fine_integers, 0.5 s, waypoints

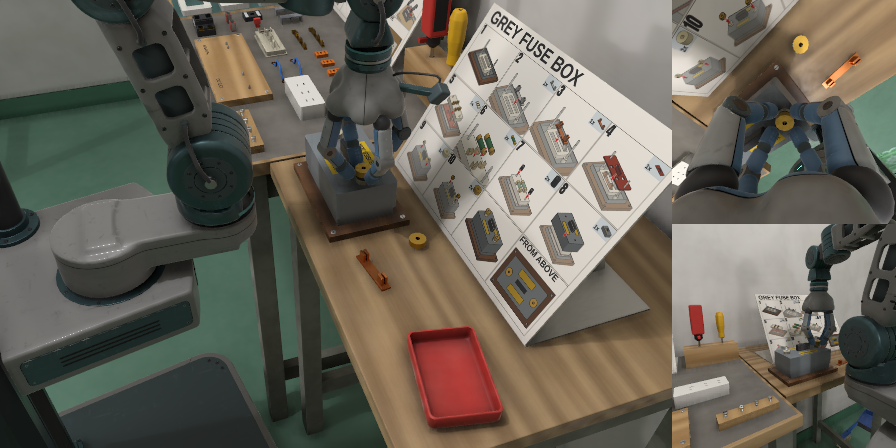R 426 -107 104, 0 0 -100, -100 8 0, 30, tips 0 -24 157, 24 0 157, 0 25 157, -24 0 157. Base. Camera 29 -737 633, 37 66 -65, 87 -49 0
42592,-10692,10444,21287,-23100,-62,3006,0,-2449,15724,2417,0,15736,0,2457,15737,-2413,0,15703,0,0,0

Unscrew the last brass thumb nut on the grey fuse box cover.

42632,-10699,10450,22019,-22385,86,2104,0,-2049,15724,1917,0,15736,0,1957,15737,-2013,0,15703,23,-2,4
